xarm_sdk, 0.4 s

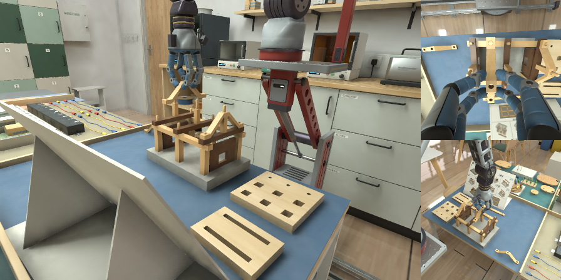R 592 -83 247, -1 1 -100, 0 100 1, 11, tips 18 -13 146, 18 14 146, -18 14 146, -18 -14 145. Base. Camera 1093 470 356, -70 -62 -36, -67 74 3
arm.set_servo_cartesian([591.9, -82.6, 246.8, 179.2, -0.4, 179.8])
arm.set_gripper_position(76)
arm.move_thumb(18.4, -12.9, 145.8)
arm.move_index(18.4, 14.5, 145.9)
arm.move_middle(-18.4, 13.7, 146.1)
arm.move_ring(-18.4, -13.6, 145.5)
base.move(0.0, 0.0, 0.0)

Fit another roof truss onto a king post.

arm.set_servo_cartesian([594.7, -32.6, 228.2, 178.9, -0.4, 179.8])
arm.set_gripper_position(0)
arm.move_thumb(18.4, 11.9, 132.4)
arm.move_index(18.4, -21.7, 123.7)
arm.move_middle(-18.4, -22.3, 124.1)
arm.move_ring(-18.4, 19.8, 125.0)
